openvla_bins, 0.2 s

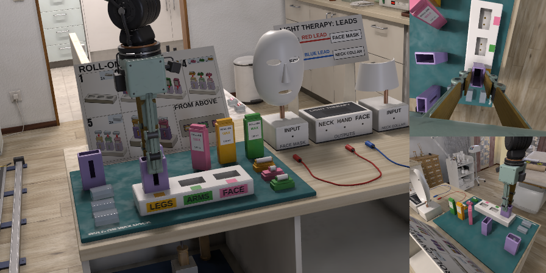R -117 52 1340, 8 94 33, 27 30 -92, 35. Camera 609, -8 -94 -33

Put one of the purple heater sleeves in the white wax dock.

128 130 128 127 128 128 37
